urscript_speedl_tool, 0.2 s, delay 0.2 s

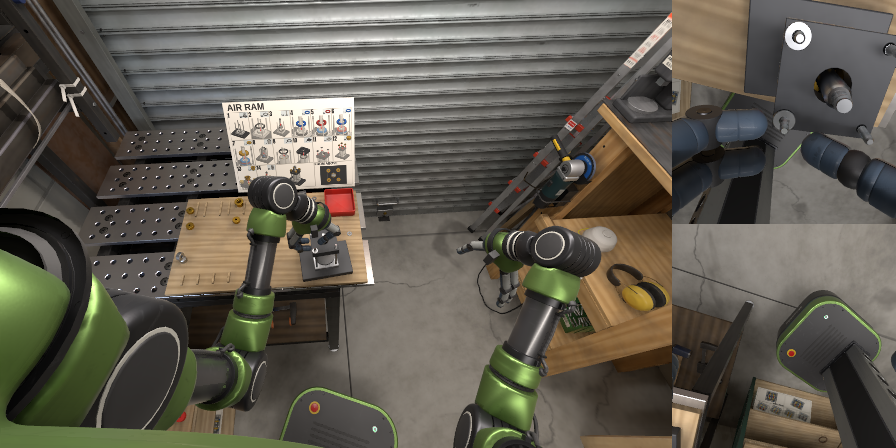R 350 678 311, 0 100 0, 47 0 -88, 126, tips 0 -75 146, 12 74 147, -12 74 147. L -57 693 400, 0 100 0, 97 1 23, 18, tips 0 18 130, 12 -17 131, -12 -17 131. Base. Camera 859, 0 83 56, 100 0 0

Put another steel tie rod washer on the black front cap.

speedl(in_tool([0.001, -0.001, 0.001, 0.00, 0.00, 0.00]), a=5) # right
rq_move(0) # right
set_thumb([0.000, 0.000, 0.000]) # right
set_index([0.000, 0.000, 0.000]) # right
set_middle([0.000, 0.000, 0.000]) # right
speedl(in_tool([0.244, 0.064, 0.037, 0.00, 0.00, -0.62]), a=5) # left
rq_move(214) # left
set_thumb([0.000, 0.000, 0.000]) # left
set_index([0.000, 0.000, 0.000]) # left
set_middle([0.000, 0.000, 0.000]) # left
set_base([0.000, 0.000, 0.00])
